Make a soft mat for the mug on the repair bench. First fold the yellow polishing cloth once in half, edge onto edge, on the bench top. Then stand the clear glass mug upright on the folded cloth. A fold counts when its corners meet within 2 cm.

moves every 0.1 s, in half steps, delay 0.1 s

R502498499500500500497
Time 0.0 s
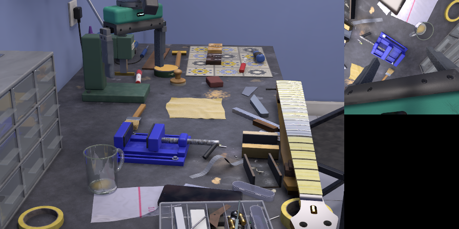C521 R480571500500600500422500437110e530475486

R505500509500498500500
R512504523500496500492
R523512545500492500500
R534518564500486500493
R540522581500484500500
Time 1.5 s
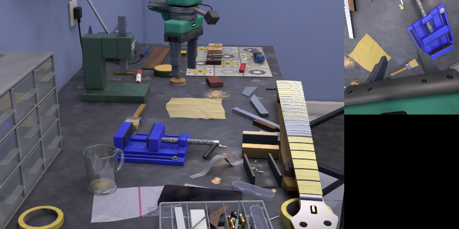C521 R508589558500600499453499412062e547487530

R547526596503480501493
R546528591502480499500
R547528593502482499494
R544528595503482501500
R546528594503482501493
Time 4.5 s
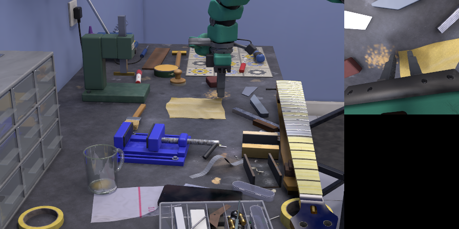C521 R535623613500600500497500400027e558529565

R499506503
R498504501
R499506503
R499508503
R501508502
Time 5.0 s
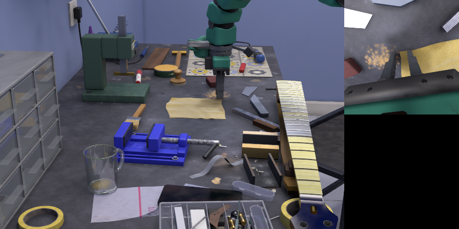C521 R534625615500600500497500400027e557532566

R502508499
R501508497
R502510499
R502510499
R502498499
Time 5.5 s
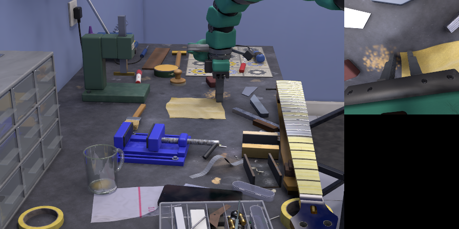C521 R534628615500600500497500400027e557534566

hold
hold
hold
hold
hold
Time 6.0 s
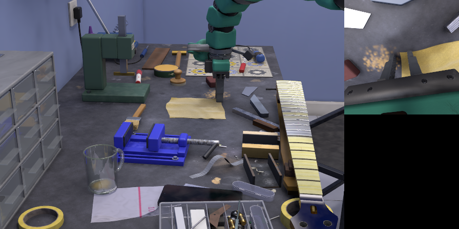C521 R534628615500600500497500400027e557534566

R502500499
R502504499500500500494
R501504495
R502504492500500500487
R501504490
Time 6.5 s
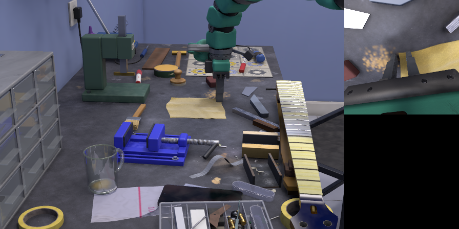C521 R534628614500600500497500400014e557534566

R501504490502500499494
R499504491
R499504491500500500495
R498504489
R499504491
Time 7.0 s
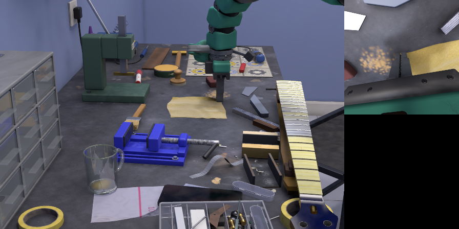C521 R534628612500600501497501400002e557531565

R500504493
hold
hold
R500504496
hold
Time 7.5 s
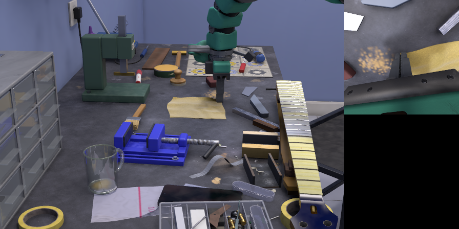C521 R534628612500600501497501400002e557531565

hold
R495490489
R490474480
R481456469502500499500
R474450462504500500500
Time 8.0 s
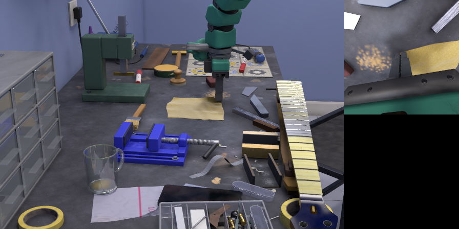C521 R532624608500600501497501400002e556525562

R466454455512498500500
R465460451519498500500
R468472447523500500500
R473480444525500499500
R477492439528500499500
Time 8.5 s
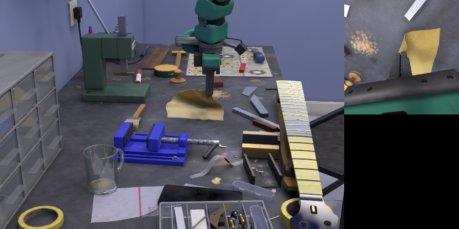C521 R524616596501599517497517402002e553512552

R486502438528500499500
R497508445526500500500e468490428
R507510454524500502500e468502425
R514514461523500500500e467512427
R524518474521500499500
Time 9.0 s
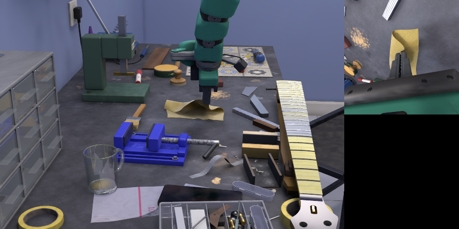C521 R523618582502590544498544410002e542508528

R525516483519500500500
R528516492516502500500
R522512498513500499500
R514508501
hold
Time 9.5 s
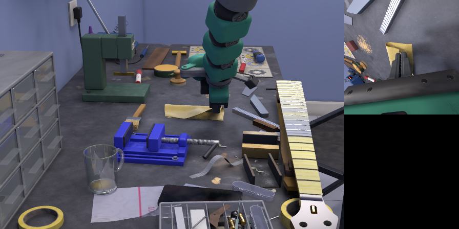C521 R528622579502583555498555417002e538515515

hold
hold
R506498491503502501500
R509500485505502501515
R509500488
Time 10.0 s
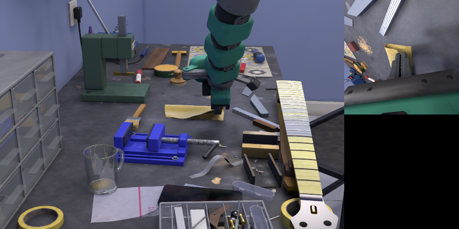C521 R529623578502583556497556417002e538516513

hold
hold
hold
hold
R501482490
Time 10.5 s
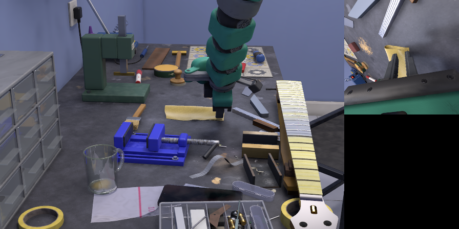C521 R530623577502582557497557418017e538518509

R502466480500500500516
R504450476
R506444480499500498523
R507448484
R507464489
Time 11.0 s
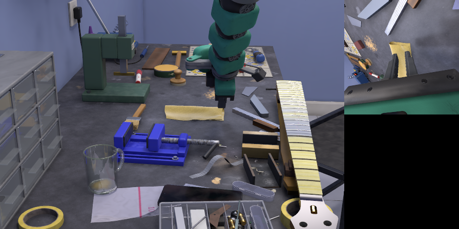C521 R531613573501582557498557418017e538509504

R504482495
R502490499502500499500
hold
hold
hold
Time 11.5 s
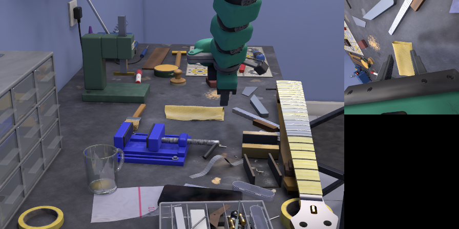C521 R532610572502582558498558418040e539505503

hold
R491492485497500502503
R477484467493498504510
R462472446489496509500
R451466431486494511507
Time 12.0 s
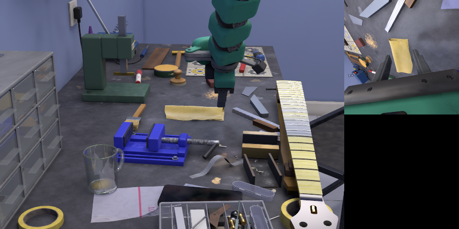C521 R529608567500584555498555416050e539503502

R444462420483494510500
R439464411481494511508e519440500
R436468408480492513500e520448502
R435470406480492513507
R434474404480494513500
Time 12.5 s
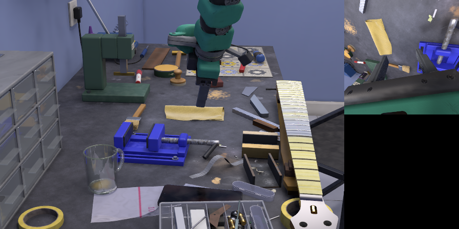C521 R512598543486591540497540408072e543486498

R433480402480494513508
R433486402478492514500
R433490402478492514507
R433494402480492513500
R432496401481492514507
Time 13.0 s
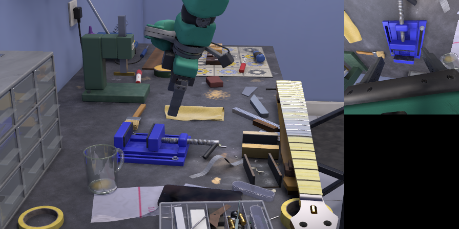C521 R495595518474594522500523403087e543483494

R432496401479492515500
R432494401479492515508
R434496400480494513500
R436496403481494514505
R439504415482494513500
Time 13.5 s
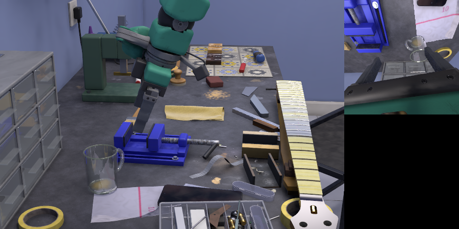C521 R477595492462593504504506400107e538486490

R446512435486494511500
R463520462
R481524484
R492516495
hold
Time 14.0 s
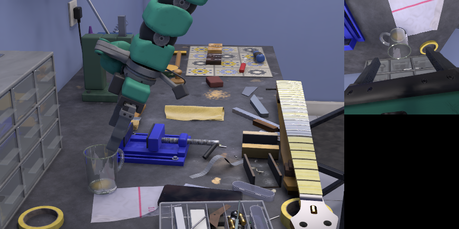C521 R468600483458591498506500400107e533493488

hold
R500498500
hold
hold
hold
hold
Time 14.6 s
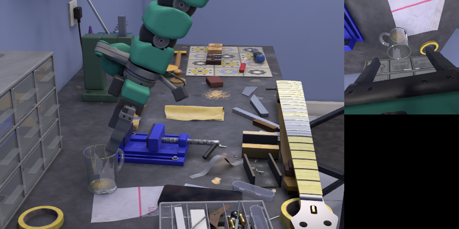C521 R468600483458591498506500400107e533493488

hold
R496514500498500501497
R490530504498500501493
R483546506
R478552506501500502484
R474558504
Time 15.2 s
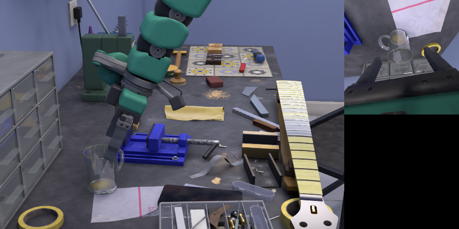C521 R466608484458591497506499400089e528501489

R477554500501500502495
R480540498
R485528498
R490512499
hold
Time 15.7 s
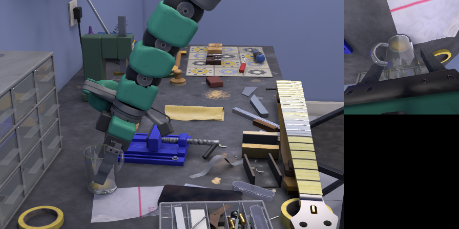C521 R461619484458591497506499400084e524511489

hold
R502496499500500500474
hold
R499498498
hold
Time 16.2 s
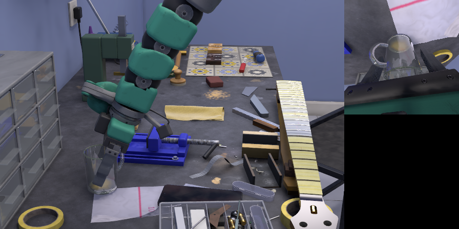C521 R461620484458591497506499400083e524511488

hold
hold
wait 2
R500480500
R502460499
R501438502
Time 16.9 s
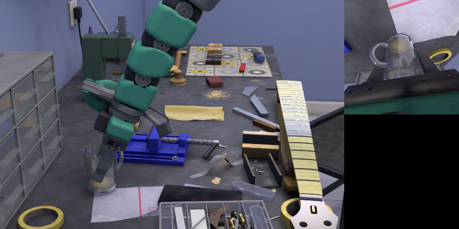C521 R460616484457590497506500400068e525508488

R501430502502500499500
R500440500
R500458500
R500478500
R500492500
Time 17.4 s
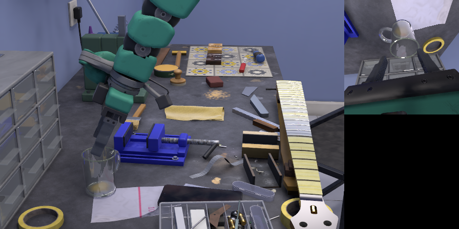C521 R461604484458591498506500400070e528499488

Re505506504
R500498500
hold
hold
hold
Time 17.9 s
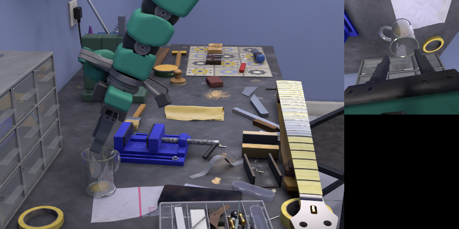C521 R460604484458591498506500400058e529499489

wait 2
R501498497500498500540
R499496494500494500540
R497496488500488500540
R496500486500484500513
R496506486500484500500
